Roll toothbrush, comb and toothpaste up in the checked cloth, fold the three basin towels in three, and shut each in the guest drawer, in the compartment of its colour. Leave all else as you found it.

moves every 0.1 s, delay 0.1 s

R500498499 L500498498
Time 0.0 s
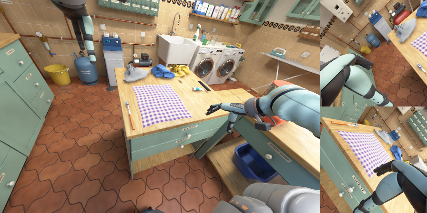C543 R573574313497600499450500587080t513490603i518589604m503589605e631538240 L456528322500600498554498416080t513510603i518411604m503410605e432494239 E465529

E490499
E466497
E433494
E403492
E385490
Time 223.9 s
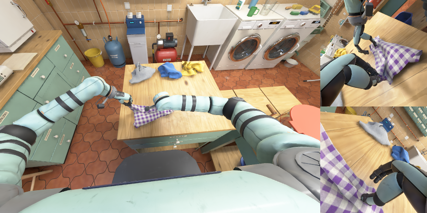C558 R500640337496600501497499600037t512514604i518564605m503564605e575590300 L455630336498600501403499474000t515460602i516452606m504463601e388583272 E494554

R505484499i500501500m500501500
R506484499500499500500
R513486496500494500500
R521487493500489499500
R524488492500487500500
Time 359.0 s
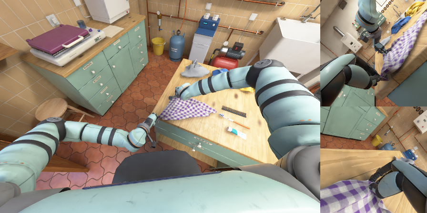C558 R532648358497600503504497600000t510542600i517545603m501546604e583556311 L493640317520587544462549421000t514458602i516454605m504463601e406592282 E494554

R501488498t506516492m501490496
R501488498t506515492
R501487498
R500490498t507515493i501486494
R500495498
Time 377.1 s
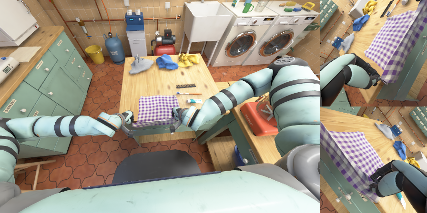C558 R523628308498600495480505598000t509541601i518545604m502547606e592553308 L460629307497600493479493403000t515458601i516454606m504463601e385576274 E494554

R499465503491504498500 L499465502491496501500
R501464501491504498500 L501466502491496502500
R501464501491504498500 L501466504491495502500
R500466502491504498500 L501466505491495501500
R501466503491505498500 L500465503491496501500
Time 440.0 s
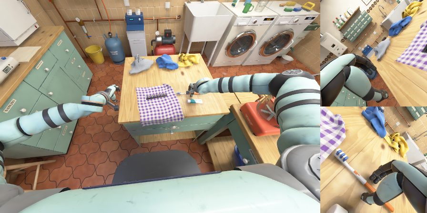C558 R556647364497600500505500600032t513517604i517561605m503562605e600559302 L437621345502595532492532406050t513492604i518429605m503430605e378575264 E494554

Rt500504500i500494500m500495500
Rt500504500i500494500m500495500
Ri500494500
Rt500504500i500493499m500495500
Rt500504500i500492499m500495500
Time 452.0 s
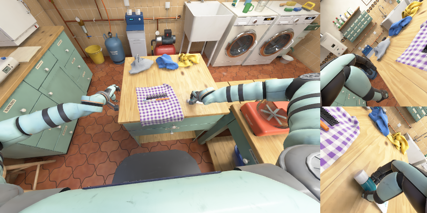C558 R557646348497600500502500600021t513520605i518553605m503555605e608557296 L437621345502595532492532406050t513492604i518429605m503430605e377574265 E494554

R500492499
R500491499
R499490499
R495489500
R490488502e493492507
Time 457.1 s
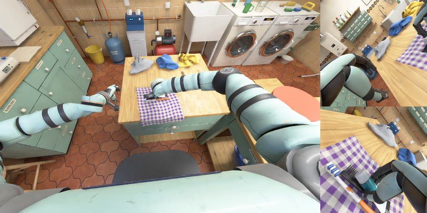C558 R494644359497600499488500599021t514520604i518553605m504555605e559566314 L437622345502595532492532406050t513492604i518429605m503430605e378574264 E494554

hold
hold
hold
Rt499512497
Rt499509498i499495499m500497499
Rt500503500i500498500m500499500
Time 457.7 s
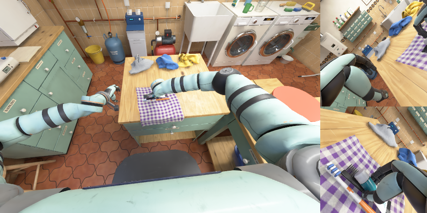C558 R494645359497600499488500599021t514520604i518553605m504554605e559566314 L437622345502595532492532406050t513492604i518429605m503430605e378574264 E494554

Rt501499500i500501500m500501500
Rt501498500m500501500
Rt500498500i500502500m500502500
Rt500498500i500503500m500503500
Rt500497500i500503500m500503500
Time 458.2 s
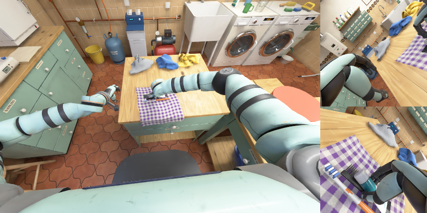C558 R494645359497600499488500599025t514518605i518555605m503556606e559566314 L437622345502595532492532406050t513492604i518429605m503430605e378574264 E494554

hold
hold
hold
Rt500498500i500503500m500503500
Rt499495500i500508500m500507500
Rt499496500
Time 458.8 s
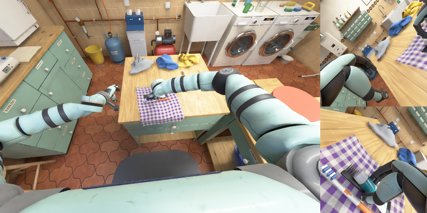C558 R494645359497600499488500599032t514515605i518559605m503560606e559566314 L437622345502595532492532406050t513492604i518429605m503430605e378574264 E494554

hold
Rt499499500
hold
hold
hold
R501493499i500501500
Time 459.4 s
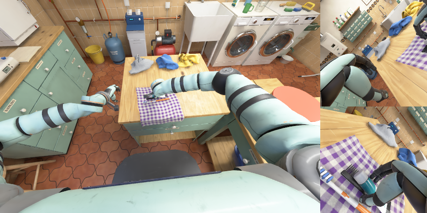C558 R494645359497600499488500599042t513511605i518565605m503566606e559566314 L437622345502595532492532406050t513492604i518429605m503430605e378574264 E494554

R500488499t500499500m500501500
R501487500t500501500
R502487500i500501500e502490503
R502487500t500501500e502489503
R502487500t500499500i500501500m500501500e503492501
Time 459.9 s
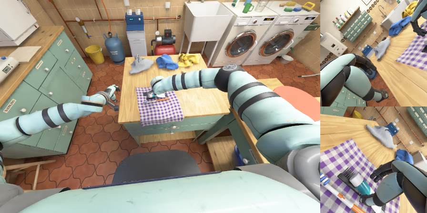C558 R494640359497600499488500599042t513511605i518566605m503567606e560562315 L437621345502595532492532406050t513492604i518429605m503430605e378574264 E494554

R502486499t500499500e503492501
R502488498
R502493498
hold
R501498499
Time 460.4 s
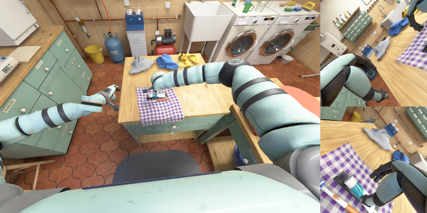C558 R495634359497600499488500599044t513511605i518567605m503568606e562558315 L437621345502595532492532406050t513492604i518429605m503430605e378574264 E494554

hold
R502498500 L502499501i500501500
R508498505 L509502509497498500500
R514497511501500500500 L516506519494495500500t500498500
R517497514 L519507524493494500500t500499500m501501500
R519498514 L518506524493494500500m501500500
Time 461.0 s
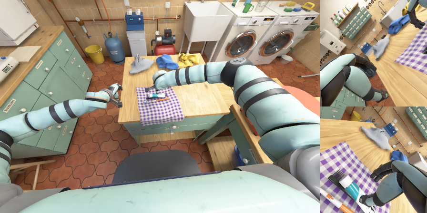C558 R498634362497600500488500599044t513511605i518567605m503568606e564558315 L441623349501596528496528404049t513492604i518430605m503430605e383576270 E494554

R519497512501500501500 L518506523494495500500i500501500m500501500
R519496512 L517506523494495500500m500500501
R517497512501500500500 L517505522494494500500t500495500i500503500m500501500
R517497514 L517505522494494499500t500498500i500501500m500502500e531498525
R517497514 L517505524494495499500t500496500i500503500
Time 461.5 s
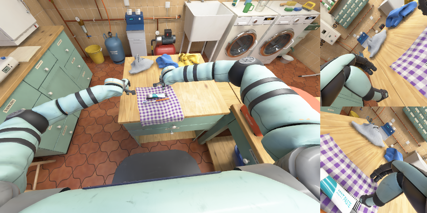C558 R508633370497600501488498599044t513511605i518567605m503568606e570557314 L450628362499599515506515401047t513491604i518431605m503430605e397580284 E494554

R518497514501500500500 L518505525494495500500t500501500i500501500
R518498514 L518507524494494500500
R516498512501500500500 L517506522494495500500t500501500
R510498506 L511502513497497500500i500499500
R503498501
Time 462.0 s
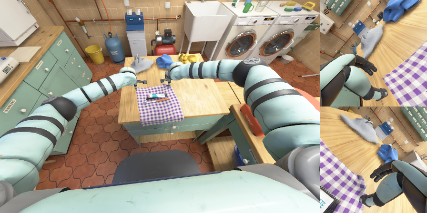C558 R517633378497600502488497599044t513511605i518567605m503568606e573557313 L460633375499600501517501401044t513489604i518433605m503432605e417578295 E494554

hold
hold
L499499499
hold
hold
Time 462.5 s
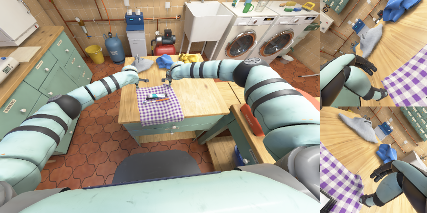C558 R518633378497600502488497599044t513511605i518567605m503568606e573557314 L461633376499600501518501402044t513489604i518432605m503432605e419578296 E494554

R500499498
hold
hold
hold
R498504502i500501500e492502501 L501504500i500501500m500501500
R496509505500501500500m500501500 L502509501500501500500t500499500m500500501
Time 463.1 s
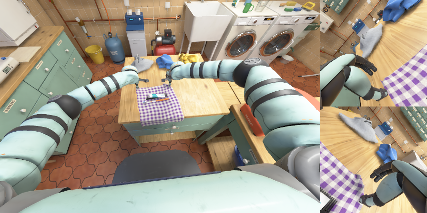C558 R518633378497600502488497599044t513511605i518567605m503568606e573557314 L461633376499600501518501402044t513489604i518432605m503432605e419578296 E494554

R495511505500502500500 L501511502500502500500m500501500
R495511506t500499500i500501500 L501510502
R497511506501501500500 L502510501500501500500
R498511505501501500500 L502510501500502500500
R499509502 L501509500
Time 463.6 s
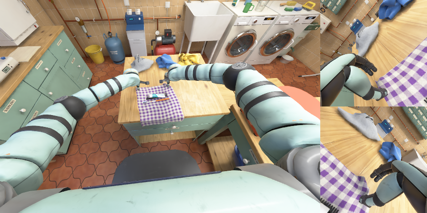C558 R516639382496600502490497599045t513510605i518568605m503568606e566562314 L462640377499600501515501401043t513488604i518433605m503433605e423580296 E494554

R500508499 L501507498
R499507498 L500506498
R500506498 L499506499
R500505499500501500500 L500505499
R500504499 L500504498
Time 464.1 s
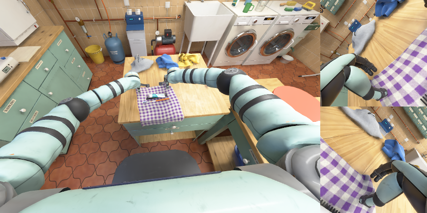C558 R515645383497600503490497599046t513510605i518568605m503568606e563566313 L462645378499600501514501401042t513488604i518433605m503433605e425582295 E494554

R501503498 L500504498
R501503497 L500504498
R501504498
hold
hold
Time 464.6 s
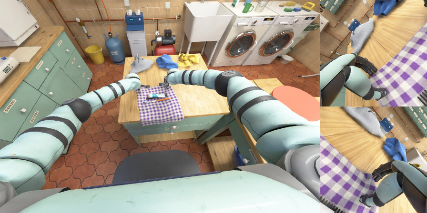C558 R515647383496600502491497600044t513512604i518568605m503568606e561568313 L462647378499600501514501401041t512487604i518433605m503433605e426583296 E494554

Rt500501500i500497500m500497500 Lt500499500i500503500m500503500
Rt500504500m500498500 Lt501495500m500502500
Rt500511499i499493499m500496499 L499503501t501485498i499509499m500505499
Rt501519497i499489498m500494498 Lt502476495i499515497m500507498
Rt500502500i500498500m500497500 Lt503473493i499516496m500509498
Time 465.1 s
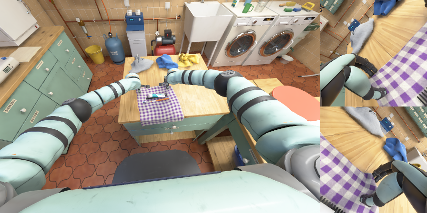C558 R515647384496600502491498600040t513513604i518565605m503566605e561568314 L462647379499600500514500401036t512485604i518437605m504435605e426583297 E494554

R500503501t500500501i500500501 L500502501t502479493i500514496m500509498
Rt500493502i500504501 L500500501t501493498i500505499m500506500
Rt500493501 Lt499503502i500500501m500503501
Rt500493501i500501500 Lt499505503i500499502
Rt500500501i500498500m500499500 Lt499506503i500498501m500499501
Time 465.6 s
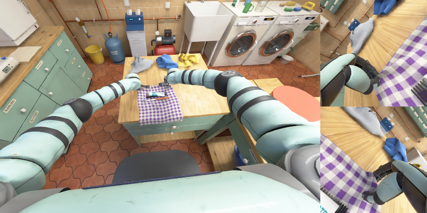C558 R515647383496600502491498600030t513520604i517562605m503563605e561568313 L462647379499600501514501401002t514463600i517450602m504446603e427583296 E494554

R501503498t501508499i500493499m500496499 L500500499t499509503i500495502m500498502
Rt501515496i500488497m500494498 Lt499512503i500492502m500496502
Rt502517495i500487497m500493498 Lt499513503i500492502
Rt501511497i500493498 L500501500t499513502i501493501m500496501
Rt500501501i500500501m500498501 Lt500513502i501495501m500496501
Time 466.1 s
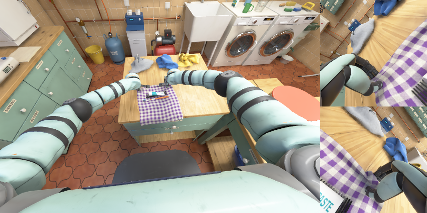C558 R515647383496600502491497600008t514533600i517551603m503557603e561569313 L462647379499600501514501401016t513472603i517444605m504443605e427583296 E494554

Rt499495503i500503502 Lt500513502i501496501
Rt499493503i500504502 L500502498t500512502
Lt500511502i500499500m500498500
Rm500499501 Lt500504501i500504499m500503499
Rt500495502i500502501m500500501 L500503499t501494499i499508498m500504499
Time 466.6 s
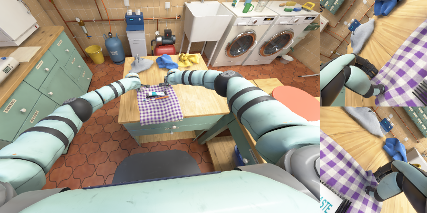C558 R515647384496600503491497600010t513531602i517552604m503556604e561568313 L462647379499600501514501401028t512480604i518439606m503440606e427583296 E494554

Rt499492502i500504501 Lt502483496i499513497m500507498
R500502499t499491502i500505501m500501501 Lt503474491i499516495m500508497
Rt499490502 L500502500m500507497
Rt500490502i500504501m500502501 Lt501490497i500506498m500504499
Rt500489502 Lt500498500i500502500m500501501
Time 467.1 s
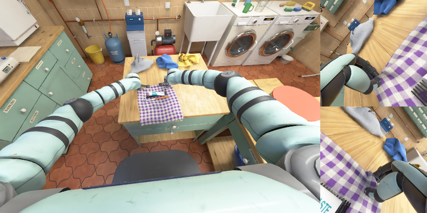C558 R515647384496600503491497600015t513528603i517555605m503556605e561568313 L462647379499600501514501401001t514464600i517452602m503449603e427583296 E494554

Rt500488502i501503500m500503500 Lt500501501i500500501
Rt500489502i501503500 Lt499503501m500500501
Rt500499501i500498500m500499500 L500500500t499503502i500499501
Rt501509498i499491498m500495499 Lt499505502i500497501m500499501
Rt502519494i499484496m500491498 Lt499508503i500495502m500497502
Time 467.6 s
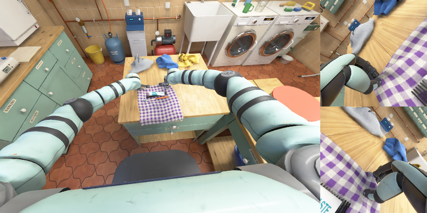C558 R515647384496600502491497600020t513525604i518557605m503557605e561568313 L462647379499600501514501401002t514466602i517452603m503449604e427583296 E494554

Rt503525489i499482493m500490496 Lt499509502i500495501
Rt503525487i500483493m500490496 Lt499504502i500497501m500499501
Rt502520490 L499501499t500497500i500502500m500501500
Rt502518491i499488495m501494498 L499501499t501491498i500507498m500503499
Rt501514494i496490496m501495499 Lt501487495i500510497m500505498
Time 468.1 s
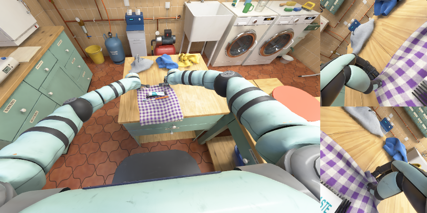C558 R515647384496600503491497600000t513539600i521546603m503549603e561569313 L462647379499600501514501401006t513467603i517449605m504448605e427583296 E494554

Rt502510496i496492497 Lt501491497i500507498
Rt502505498i498493498m500496499 Lt500496499i500503499m500502500
Rt503511495i499489496m500494498 Lt501490496i499507497m500504499
Lt502485493i499511496m500505498
Rt505520489i499483492m500491496 L499501500t503477487i499517492m500509496
R500501499t505522488i499482491m501490496 Lt504473484i499519490m501510495
Rt505522487i499481491 Lt504472483i499520490
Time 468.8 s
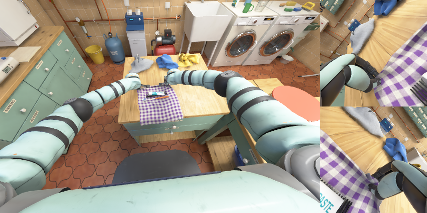C558 R515647384496600503491497600000t512539600i518547604m503549604e561569313 L462647380499600501514501401000t513464602i517452604m503452604e427583296 E494554

Rt505522487
Rt505523486i499481490m500489495
Ri499481490 Li498521490m500510496
hold
Rm501489495 Lt504472483
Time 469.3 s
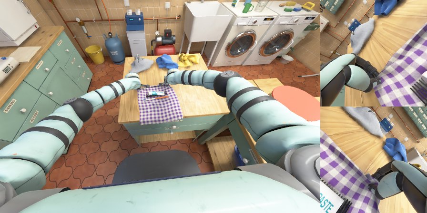C558 R515647384496600503491497600000t511539600i518546604m503548604e561569313 L462647380499600501514501401000t514464602i518452604m505453604e427583296 E494554

Lt504471482i498521489
L500501499m499510494
Rt505522488i499482491 L500500499t503472484i498520490m499509495
R500498499t505519490i499484492m501490496 L500498500t503475487i498518492m500508496
R501495498t504517492i499485494m501491497 L500495500t502477489i498516493
R500493498t504516493i499486494 L500492500t502479490m501507497
R500491498t504515493 L500490500i498515493
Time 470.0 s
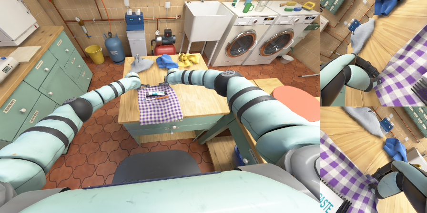C558 R515646383497600502491497600000t511539601i518547604m503548605e562568313 L462646380499600501514501401000t514464603i518452605m504453604e427582296 E494554

R500490498t504515493 L500489500t502480490
R500491497i499486494 L499490500t502481491i501515494
Rt504514493m501492496 Li501515494m500506497
R500497499t504514494i500487494 Lt502482491
R500498499 Li498514494
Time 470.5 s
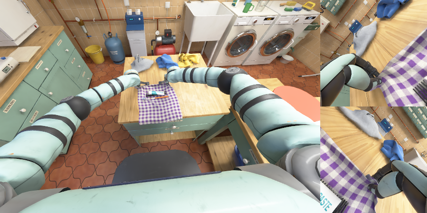C558 R515643383497600503491497600000t511539601i516547605m503548605e563566313 L462642380499600501514501401000t514464603i519452605m504453605e426581297 E494554

Rt504513494 L500498498
hold
Ri498488495
hold
Lt501482492
L500499499
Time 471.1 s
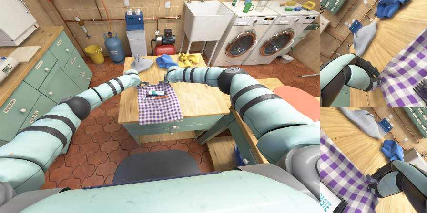C558 R515643383497600502491497600000t511539602i517546605m503549605e563565313 L462642380499600501514501401000t515464603i519453605m504453605e426581296 E494554

L500499500
hold
hold
L500497498
R501495496501500500500 L500495496501500500500
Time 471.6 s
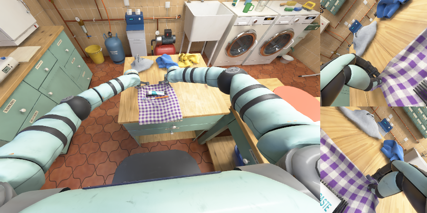C558 R515643383497600502491497600000t511539602i517546605m503548605e563565313 L462643380499600501514501401000t515465603i519453605m504453605e426581296 E494554

R502491493502500500500 L500492493502500500500e492497499
R502489492503500500500 L501490492503500500500
R501489492503500501500e508492501 L501489492503500500500
R501490493502500501500 L501489492502500500500
R502491493502500500500 L500489493502500501500
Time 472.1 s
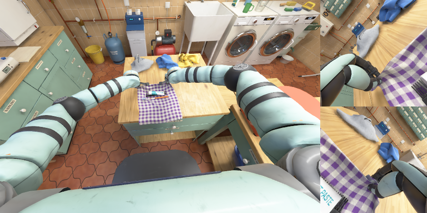C558 R516639380496600507491493599000t511539602i517546605m503548605e568562313 L462639378499600505514505401000t515464603i519453605m504453605e421580296 E494554

R501492491503500500500 L501491491503500501500
R501493489503500501500 L501493489503500500500
R501493487503500501500 L501493488503500500500
R502492487504500500500 L501493487504500501500
R501492487504500500500 L501493487504500501500
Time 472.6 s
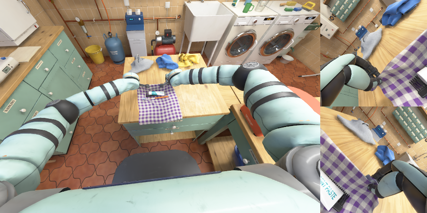C558 R516636375495599513491487599000t511539602i517546605m503548605e574561313 L462634373498599511514511402000t515464603i519453605m504453605e416581293 E494554

R500494488503500501500 L501494487503500501500
R501496489503500501500 L501495488503500501500i497513494
R501499489504500501500 L501498488504500500500
R501500488504500501500e505503498 L501499489504500500500e495503496
R501499487504500500500 L501500489503500501500
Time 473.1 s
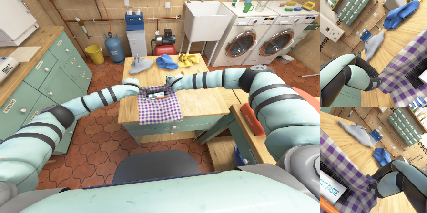C558 R516634370494598520492479597000t511539602i517546605m503548605e580562311 L463633366497598519514519403000t513464603i516452605m504453604e411584290 E494554

R501499487503500500500 L501500488503500501500
R500500488503500501500 L501501488504500500500
R501502490504500501500 L501503490504500500500
R502504491504500500500 L501505491504500501500
R502505491504500500500 L502505491504500501500
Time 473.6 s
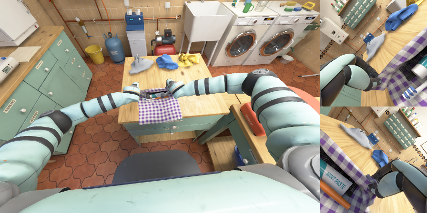C558 R517635364493596527492472596000t511539602i517546605m503548605e583564309 L463634361496597525514526404000t513464603i515452605m504454604e409587286 E494554

R501505491504500501500 L502505490503500500500
R501505491504500501500 L502505490503500501500
R501506491503500501500 L501506491504500501500
R501507492503500500500 L501508492504500500500
R501508493503500500500 L501509492e501504497
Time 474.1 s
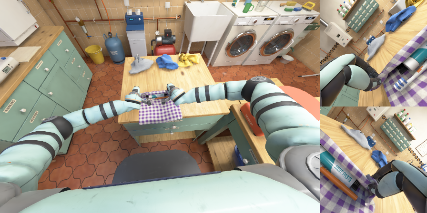C558 R517639360492594534492466594000t511539602i517546605m503548605e585570307 L464638357495595532513532406000t513464603i515452605m504454604e408592283 E494554

R501508494 L500509493502500501500
R501507494502500501500 L500509494502500501500
R500503496 L500504496
hold
R500499499
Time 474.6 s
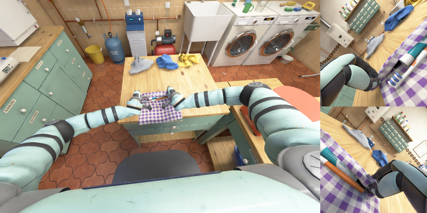C558 R518643358491593537492462592000t511539602i517546605m503548605e585574305 L464642354494594535513535407000t513464603i515452605m504454604e409594281 E494554

L500499499
hold
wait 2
R500497497 L500496497
R501495496 L500494494
R501495495e501495502 L500493494
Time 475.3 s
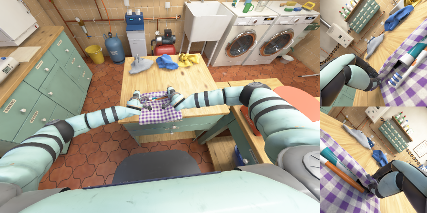C558 R518643357491593537492463592000t511539602i517546605m503548605e586575305 L464642354494594535513535407000t513464603i515452605m504454604e408594280 E494554

R501495494e501495502 L501493494
R502495494e503498499 L501496493
R502497494 L502498492
R501498493 L501499491
R501498492 L501499492
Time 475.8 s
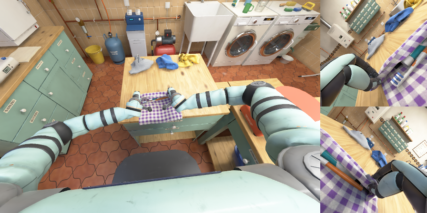C558 R518642355491593537492462592000t511539602i517546605m503548605e587573305 L465640351494594535513535407000t513464603i515452605m504454604e407595279 E494554

R501498492 L501498492
R501499493 L501499492
R501501493 L501502492
R501503493 L501504493
R501504493 L501505493
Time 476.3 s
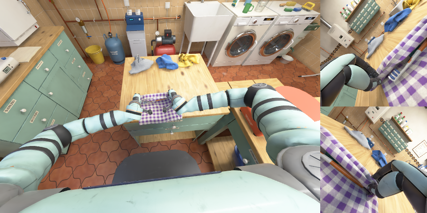C558 R519642351491593537492462592000t511539602i517546605m503548605e589575303 L465641347494594535513535407000t513464603i515452605m504454604e407597277 E494554

R501505493 L501505493e500502499
R501505493 L501504494e500501500
R501505493 L501503494e501502499
L501502496
L500500498
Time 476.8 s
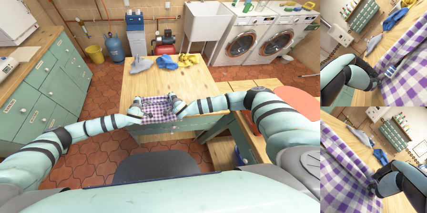C558 R519645348492593537492463592000t511539602i517546605m503548605e589577302 L466644343494594535513535407000t513464603i515452605m504454604e407598275 E494554

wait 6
R500499499
hold
hold
hold
hold
R500498498t504512495i500489495m500492497 Lt502483492i501513495m500505498
Rt503505498i500494497m500495498 L499498498t501491496i501508497m500502499
R501499498t502495502i500501500m500500499 L500498497t500501500i502501500m500498501
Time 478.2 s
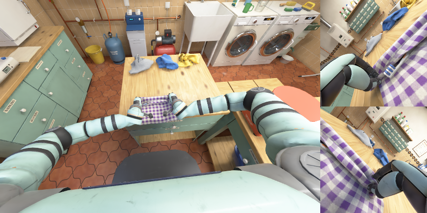C558 R519646347491593537492463592000t511539602i517546605m503548605e589578302 L466644343494594535513535407000t513464603i516452605m503454604e407599275 E494554

R500499497t501490503i500504501m501502500 L500499497t499507501i502498500m500496501
Rt502487503i500506501m501505500 L500499497t499510501i501495500m500494501
R501498498m500503501 L501498497t499508501i501496500m500497500
R501498498t500493500i500505500m500505500 Lt500507500i500495500m500495500
R500498498t500498500i500501500m500501500 L500498498t500503500i500498500m500498500
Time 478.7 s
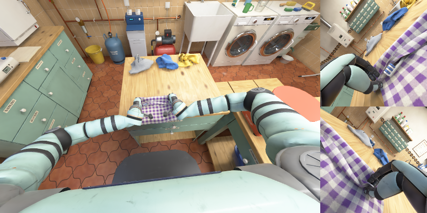C558 R519646346491593537492463592011t513527605i518551606m504552605e590578301 L466644342494594535513535407011t512473604i518449605m503449605e407599274 E494554

R500498498t500496500i500504500m500505500 L500498497t500504500i500495500m500495500
R501498498t500498500i500502500m500502500 Lt500502500i500497500m500497500
R502495497t500497500i500504500m500504500 L499495497t500503500i500496500m500497500
R502492497i500502500m500501500e502493502 L498491497t500503500m500498500
R501491497t500498500i500503500m500502500 L497491497m500498500
